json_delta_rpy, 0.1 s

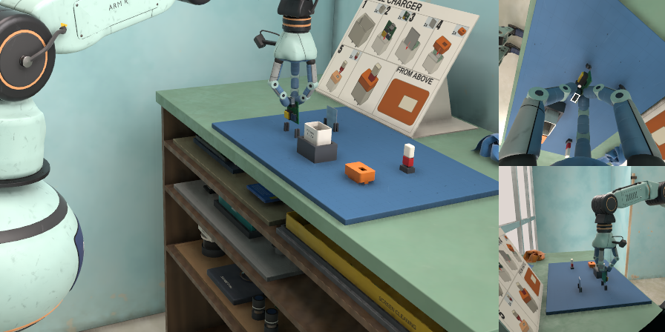R 588 358 91, 0 0 -100, 100 8 0, 8, tips 0 -17 145, 7 7 143, -6 7 143. Base. Camera -88 -1069 545, 35 86 -36, 93 -37 2

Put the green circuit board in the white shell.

{"arm": {"position": {"x": 0.4, "y": -0.6, "z": 2.1}, "grip": 0.00}}
